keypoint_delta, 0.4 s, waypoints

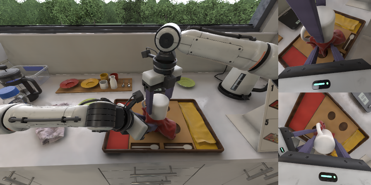R 77 326 310, 0 100 -1, 86 0 50, 77. L 41 394 280, 50 74 45, 67 0 -74, 52. Base. Head -3 39. Camera 463, 0 63 78, 100 0 0

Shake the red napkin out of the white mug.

R500499500508500505491500495 L500500500486501516513501486 B500500500
